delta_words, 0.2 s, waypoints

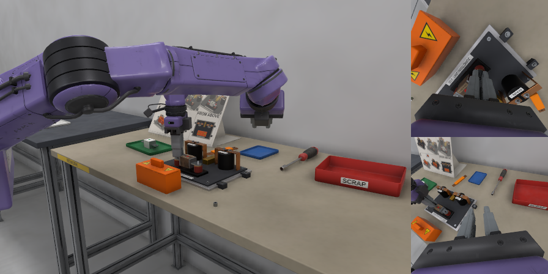R 136 176 825, 13 58 81, 99 0 -16, 22. L -96 316 1032, 0 100 0, 24 0 97, 9. Base. Camera 381, -1 25 97, 100 2 0

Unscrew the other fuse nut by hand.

R right 0 L left 1 open 15 B500500500
